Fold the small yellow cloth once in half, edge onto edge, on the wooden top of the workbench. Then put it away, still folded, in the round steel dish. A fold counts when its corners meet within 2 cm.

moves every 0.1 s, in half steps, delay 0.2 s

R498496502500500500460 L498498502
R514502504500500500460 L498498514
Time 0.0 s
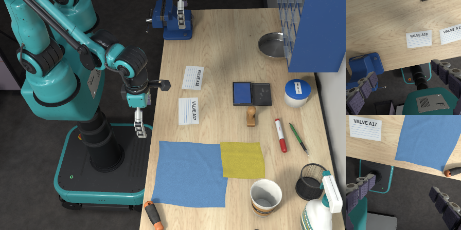C553 R460734424500600500494500400116e385615465 L491723533500600500493500400116e398616555

R536510505500500500460 L501498536
R570520507498500500460 L503496566
R596528508498500500460 L506498592
R614532512498502500460 L506498608
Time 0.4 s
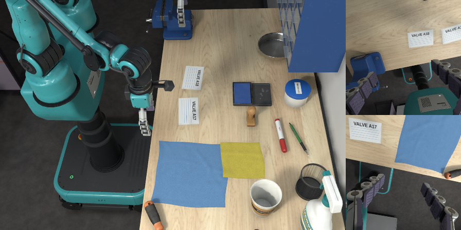C553 R464735424500600500494500400075e387615464 L491723536500600500493500400116e398616556

R620534512500502498467 L504498612
R620534512500502498500 L504496598
R620534510 L501496578
R622534510498500498500 L501498550
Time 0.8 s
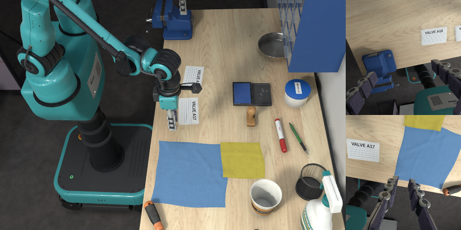C553 R484742426499600499493499400025e404619459 L492723554500600499493499400116e397615558

R622534510
R622536510498500498500 L498498508
R622536512
R618540512498502498500
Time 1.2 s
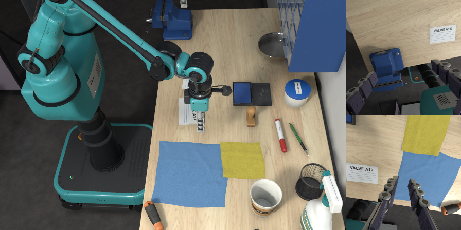C553 R509749428499600498493498400025e425631455 L493723563500600500493500400116e397616560

R614548512
R596560508
R574572507
R546576503
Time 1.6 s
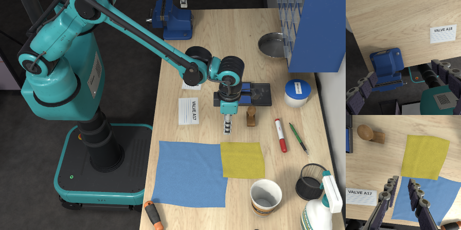C553 R527757430499600497492497400025e437641454 L493723563500600500493500400116e397615560

R522568502
R508546502
R500522502
hold
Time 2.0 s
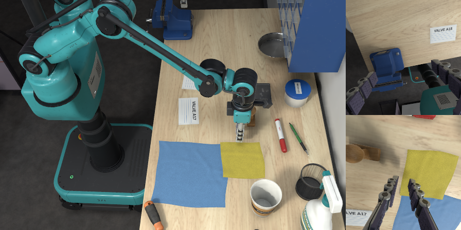C553 R536770431499600497492497400025e447654453 L493723563500600500493500400116e397615560

R498498500
hold
hold
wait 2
R496494500 L496494502
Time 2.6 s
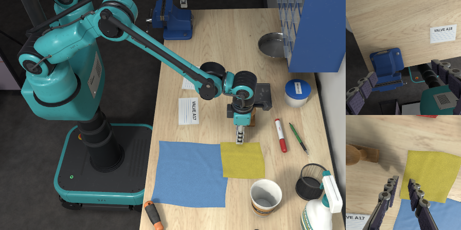C553 R536772431500600497492497400025e449656453 L493723563500600500493500400116e397615560

R496492500
hold
hold
hold
R500500502
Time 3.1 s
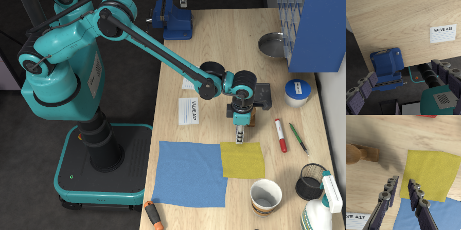C553 R536772431500600497492497400025e448656453 L492723563500600500493500400116e397615560

R504510502500498500500
R508522500500496500500
R510530500500494500500
R508532500500494500500
R504522500
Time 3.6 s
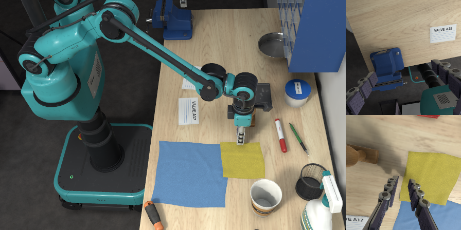C553 R537775431500600497494497400025e450659453 L492723563500600500493500400116e397615560

R500512500
hold
hold
hold
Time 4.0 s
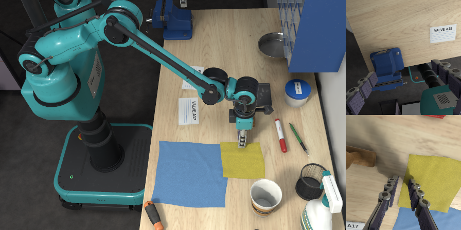C553 R538778431500600497496497400025e451661453 L492723563500600500493500400116e397615560

R500504500500500500475
hold
R500502500
R498500502
hold
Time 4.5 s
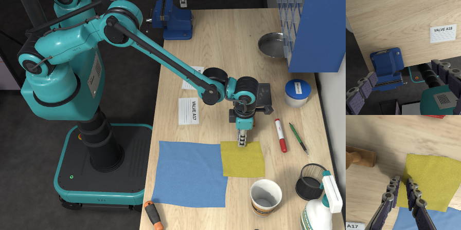C553 R538778430500600497496497400000e452662453 L492723563500600500493500400116e397615560

R498500502
hold
R498502502
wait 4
R498486500500500500525
R498474502
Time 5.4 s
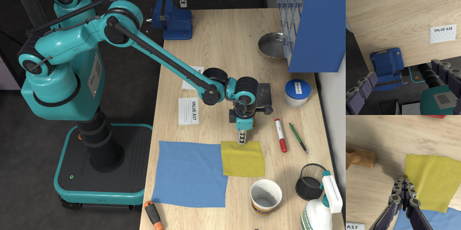C553 R538778431500600497496497400000e452662453 L492723563500600500493500400116e397615560

R498466502
R498464502
R498474500
hold
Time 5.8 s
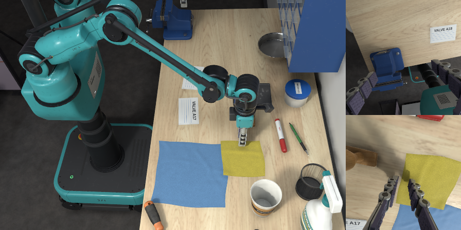C553 R538774431500600497496497400025e450659453 L492723563500600500493500400116e397615560

hold
hold
hold
R498498502
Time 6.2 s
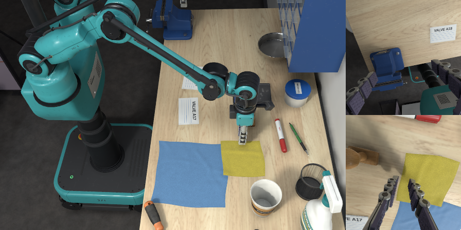C553 R538773431500600497496497400025e450658453 L492723563500600500493500400116e397615560

R496506504
R494518506
R494524506
R494524506
R496516504
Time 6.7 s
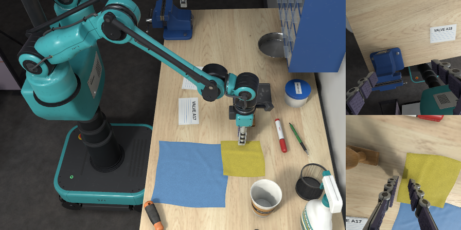C553 R538776431500600497496497400025e451659453 L492723563500600500493500400116e397615560

R496510504
hold
hold
R498502500
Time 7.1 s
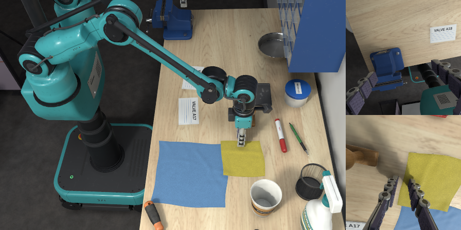C553 R537778432500600497496497400025e451660453 L492723563500600500493500400116e397615560

hold
hold
R498502500500500500475
hold
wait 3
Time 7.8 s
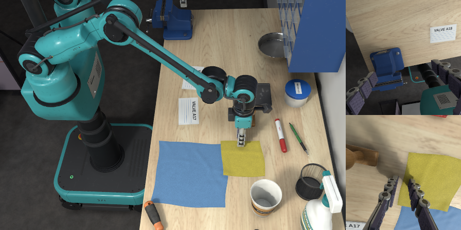C553 R537778432500600497496497400025e451661453 L492723563500600500493500400116e397615560

hold
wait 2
R486490514502496500500
R472482528502492500500
R457480549502488500500
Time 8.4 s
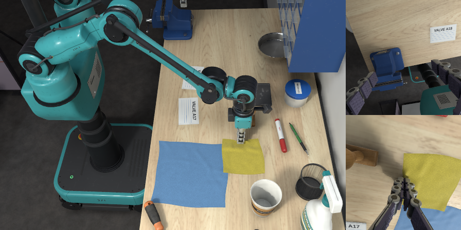C553 R537778432500600497496497400001e451661453 L492723563500600500493500400116e397615560

R449486561502484500500
R447492569502482500500
R451496573502482500500
R459496577502484502500
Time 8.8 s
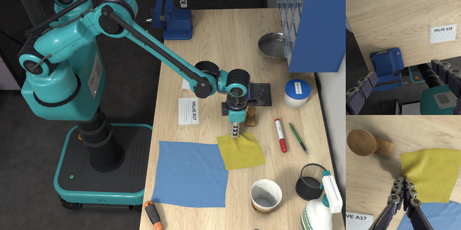C553 R531776439500600498502498400001e448654456 L492723563500600500493500400116e397615560

R465496581502484502500
R471496582502482502500
R473498582502482500500
R475498574502484500500
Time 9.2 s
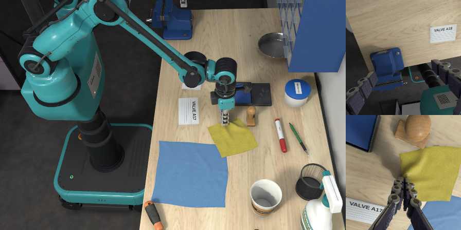C553 R523776454500600499514499401000e445648464 L492723563500600500493500400116e397615560

R479498560502488500500
R504496484500504500500
hold
hold
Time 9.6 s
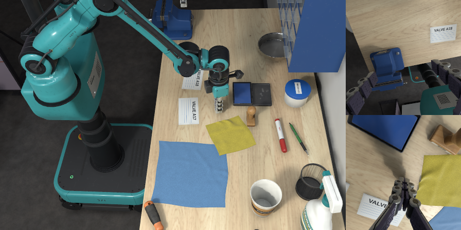C553 R519776465501600499523499403000e444647468 L492723563500600500493500400116e397615560

hold
hold
R500484492498492500525
R504476480496486500500
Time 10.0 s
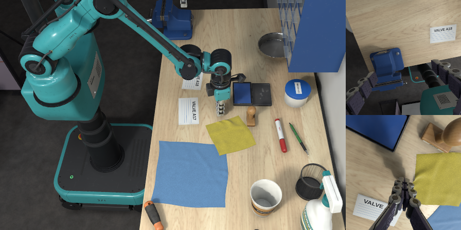C553 R521776461500600499519499402000e444647466 L493723563500600500493500400116e397615560

R506476470494482500500
R507484466496484498500
R506490476496490498500
hold
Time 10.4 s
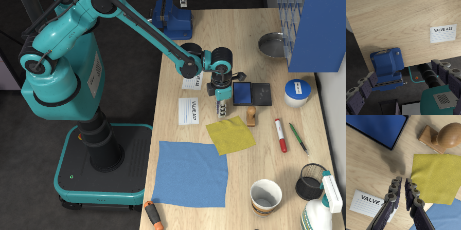C553 R522773458500600497526497403021e443646465 L492723563500600500493500400116e397615560

R498496496500498500500
hold
R498498500500500500500
hold
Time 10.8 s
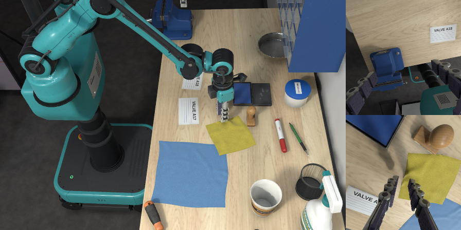C553 R523773455501600496530496405025e443646464 L492723563500600500493500400116e397615560

hold
R498502500
R498512498
R498522498
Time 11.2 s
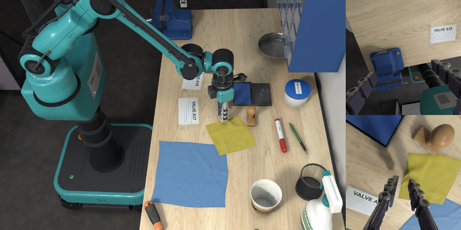C553 R523773455501600496530496405025e443646464 L492723563500600500493500400116e397615560

R500526498
R500522500
R498514500
hold
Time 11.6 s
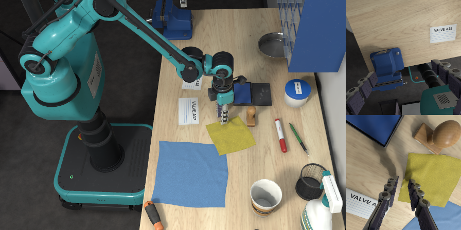C553 R523777455501600496530496405025e446649464 L492723563500600500493500400116e397615560

R498502500
hold
hold
R498502498500500500475
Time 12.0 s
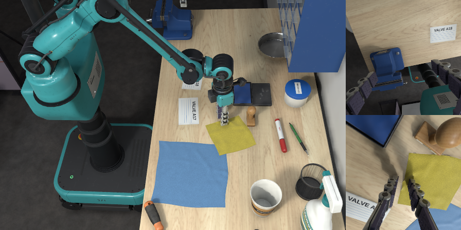C553 R523778455501600496530496405025e446649464 L492723563500600500493500400116e397615560

hold
hold
hold
hold
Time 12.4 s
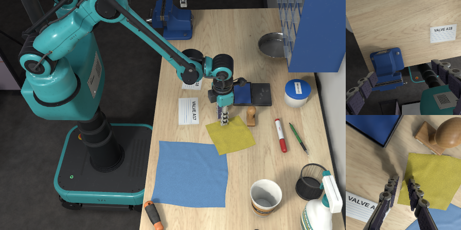C553 R523778455501600496530496405016e446649464 L492723563500600500493500400116e397615560

hold
hold
R498502500
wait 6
R494488508
R490480520502498502500
R485480538504498502500
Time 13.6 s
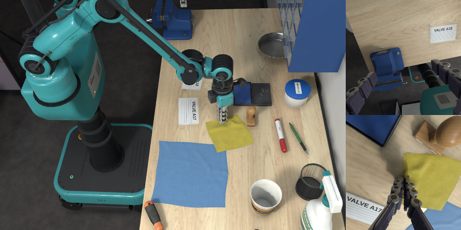C553 R523778455501600496530496405002e446650464 L492723563500600500493500400116e397615560

R479486548506498502500
R479492548
R483496540504498502500
R488496524
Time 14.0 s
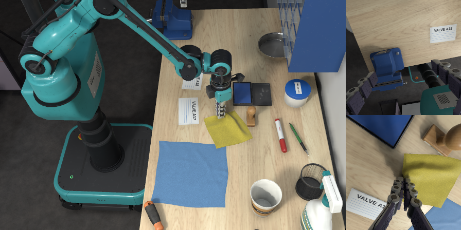C553 R520776461500600498531498405002e444647467 L492723563500600500493500400116e397615560

hold
hold
hold
R504486484506500500500
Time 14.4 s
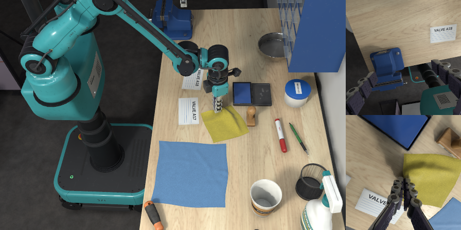C553 R519776465499600499532500405002e443646468 L492723563500600500493500400116e397615560

R509474468510502502500
R513468450514502504500
R517470442516502504500
R519478438518502506500
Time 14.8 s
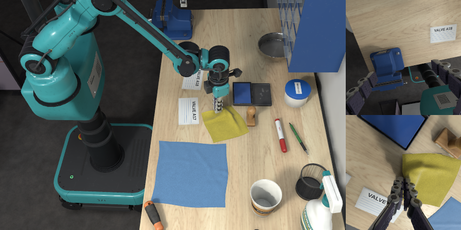C553 R520773462499600503531504405002e443646465 L492723563500600500493500400116e397615560

R521484436518500506500
R523492436516500504500
R523500436514500504500
R521508440510500502500
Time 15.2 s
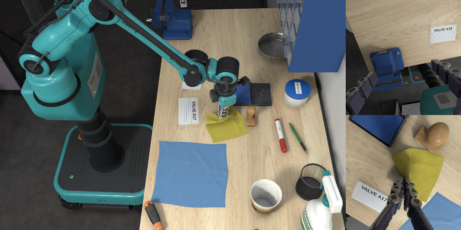C553 R523770453495599513530514406002e444648459 L492723563500600500493500400116e397615560

R519516444508500502500
R515522452
R511524464
R506516478
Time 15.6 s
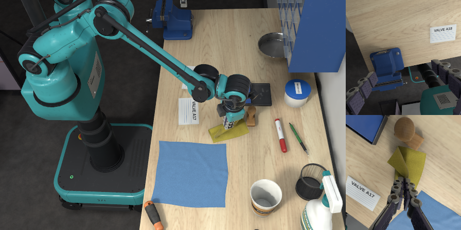C553 R527772441493598520530521407002e447654451 L492723563500600500493500400116e397615560

hold
hold
R498498502
hold
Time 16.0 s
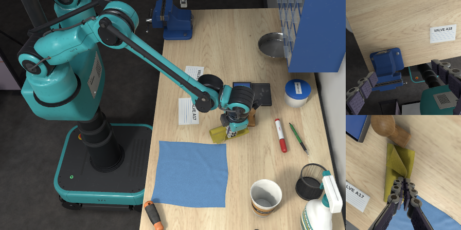C553 R529775436493598521530522407002e449659448 L492723563500600500493500400116e397615560

hold
hold
R498496500506508510500
R500496498514514520500
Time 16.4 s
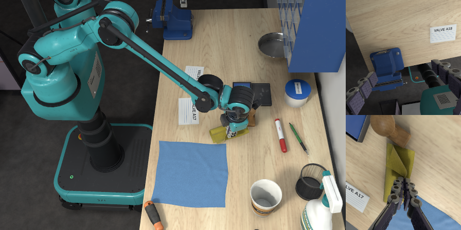C553 R529776437493598521530522407002e449659448 L492723563500600500493500400116e397615560

R500496498520520528500
R502498496522520528500
R502498498522522528500
R500496498520520526500
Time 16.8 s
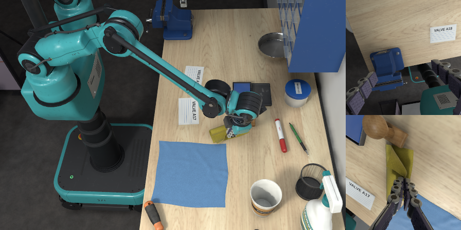C553 R529775436482593531517534408002e452668445 L492723563500600500493500400116e397615560

R498496500514514520500
R498496500
hold
hold
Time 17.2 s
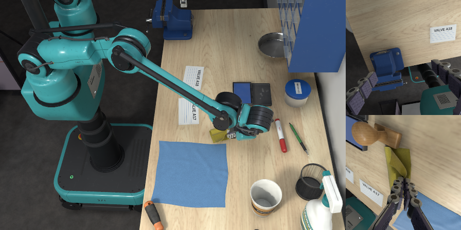C553 R530775436475587542504544410002e455676442 L492723563500600500493500400116e397615560

hold
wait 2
R498498500500500500523
hold
hold
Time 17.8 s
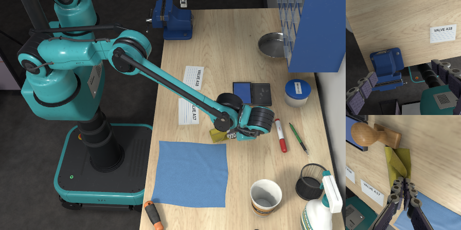C553 R530775436474587542503544410002e455678442 L492723563500600500493500400116e397615560

hold
R498492500
R502480496498500498500
R504466494494498494500
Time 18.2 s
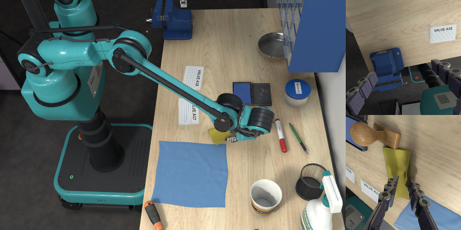C553 R530776436474587542503544410025e455678442 L492723563500600500493500400116e397615560

R498460504484492488500
R490462518476486480500
R485470534470484476500
R483480544466482475500
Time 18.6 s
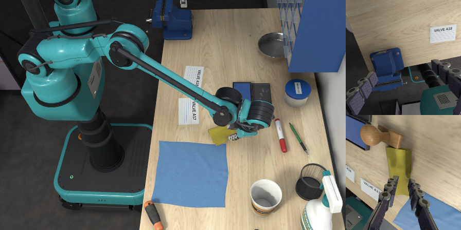C553 R530770436478591534509537408025e453668445 L492723563500600500493500400116e397615560

R483494552466482475500
R483506556466482475500
R485510554468484477500
R487508548472486480500
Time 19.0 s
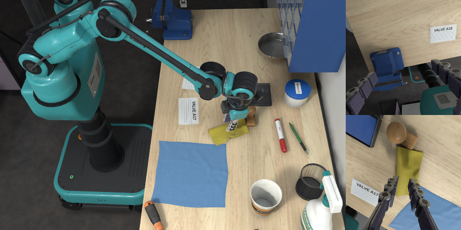C553 R527769443489598516522518404025e448655452 L492723563500600500493500400116e397615560

R491504532482490486500
hold
hold
hold
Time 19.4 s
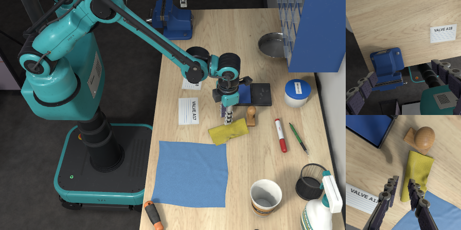C553 R525770451500600500531500405025e444647461 L492723563500600500493500400116e397615560

R498496500
R494496500
R480502496500498500500
R462508491500494500500
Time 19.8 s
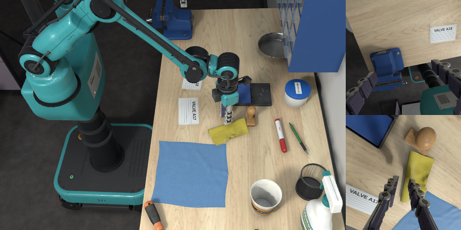C553 R525771451500600500531500405025e443647462 L492723563500600500493500400116e397615560

R450514487
R448518487
R462520491
R480520496
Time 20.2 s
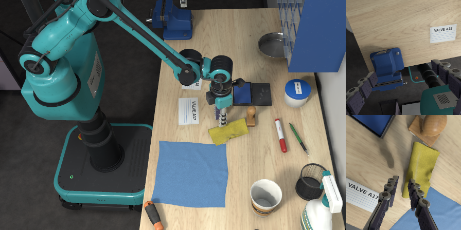C553 R519773449500600500533500406025e442645461 L492723563500600500493500400116e397615560

R492512504
R496504508
R494498512
R494496512
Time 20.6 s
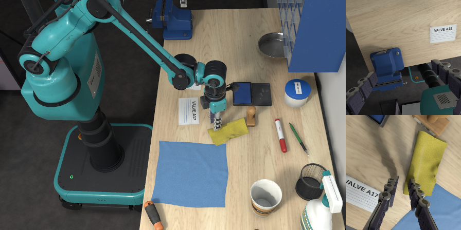C553 R516776449500600500533500406025e442646460 L492723563500600500493500400116e397615560

R494490510
R500482506
R518476500
R536474495
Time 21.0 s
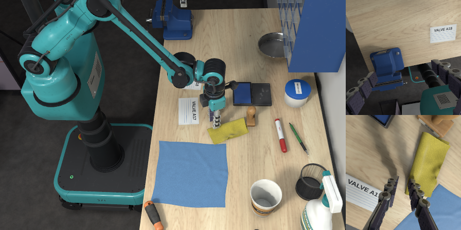C553 R515776450500600500533500406025e442645461 L492723563500600500493500400116e397615560

R552480493
R554488493
R538494495
hold
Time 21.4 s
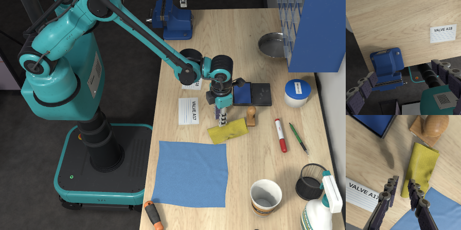C553 R522772450499600500533500406025e442646461 L492723563500600500493500400116e397615560

hold
hold
hold
R498500500
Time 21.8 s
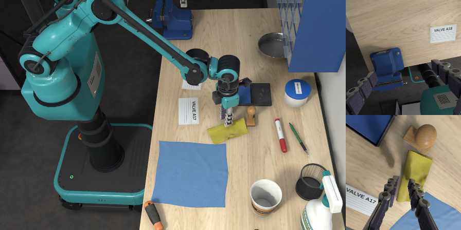C553 R525772449500600500533500406025e444648461 L492723563500600500493500400116e397615560

R496510500498500498500
R496520498496500498500
R494526500494502498500
R494526498494502498500
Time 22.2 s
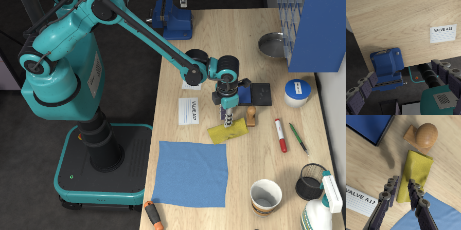C553 R525773449500600499533499406025e444648461 L492723563500600500493500400116e397615560

R496520500
R498510500
R498502500
hold
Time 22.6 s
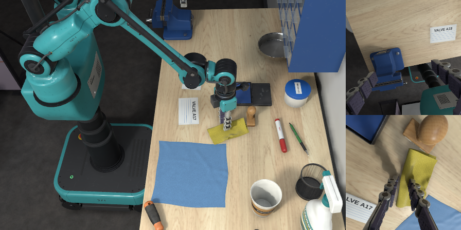C553 R525778449501600496532496406025e446650461 L492723563500600500493500400116e397615560

hold
R498500500500500500475
hold
hold
hold
